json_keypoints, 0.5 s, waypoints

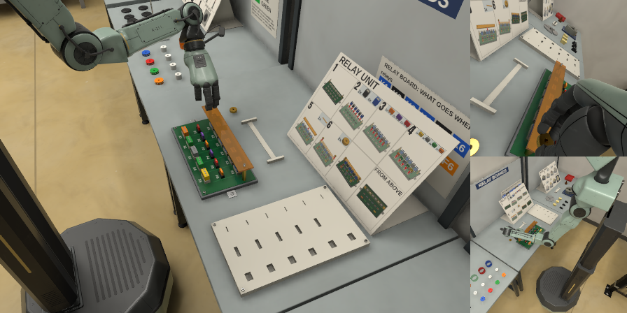R 549 17 91, 2 0 -100, -15 -99 0, 16, tips 18 35 149, 31 69 150, 8 71 150, -13 52 67. Base. Camera 227 -876 784, 30 64 -71, 91 -42 -1
{"arm": {"points": [546.7, 17.6, 211.4, 551.3, 34.9, 91.4, 545.8, -0.8, 91.5], "thumb": [18.1, 35.1, 149.1], "index": [30.9, 69.2, 149.9], "middle": [8.0, 71.3, 149.6], "ring": [-13.4, 52.1, 67.5]}, "base": [0.0, 0.0, 0.000]}

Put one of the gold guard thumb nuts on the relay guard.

{"arm": {"points": [549.3, 17.2, 211.8, 551.7, 27.8, 91.8, 546.6, 6.9, 91.8], "thumb": [21.8, 47.0, 146.1], "index": [29.9, 63.2, 147.9], "middle": [8.0, 67.5, 147.6], "ring": [-13.4, 52.2, 67.5]}, "base": [-0.2, 0.0, -0.001]}
